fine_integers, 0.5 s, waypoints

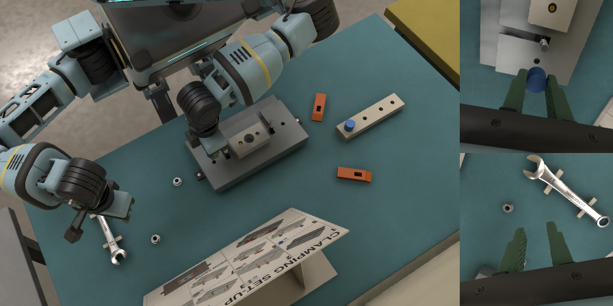R 460 -368 130, 0 0 -100, -67 -74 0, 28. L 416 -104 109, 0 1 -100, 100 0 0, 25. Base. Camera 850 -239 1002, -40 17 -90, 51 86 -6
46026,-36799,13048,-29261,11339,-44,2822,41642,-10400,10910,-22170,-22233,-92,2503,0,0,0

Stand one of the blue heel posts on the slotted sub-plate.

46036,-36766,13101,-29255,11337,-53,2822,41630,-10377,8273,-22201,-22258,-57,2061,3,0,0
